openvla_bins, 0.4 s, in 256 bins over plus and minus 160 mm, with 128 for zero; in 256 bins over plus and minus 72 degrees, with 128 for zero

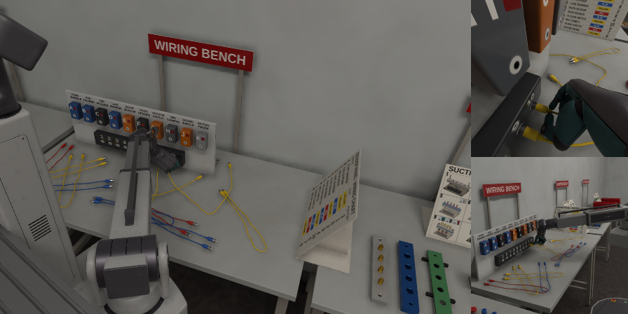R -300 41 1618, -11 41 91, 90 42 -8, 0, tips 17 36 103, 19 59 104, 7 34 81, -8 29 73, -17 31 64. Base. Camera 1047, 6 -81 -58

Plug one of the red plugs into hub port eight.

128 127 123 128 128 128 11 129 127 128 128 128 128 128 128 129 128 129 129 128 128 130 128 128 128
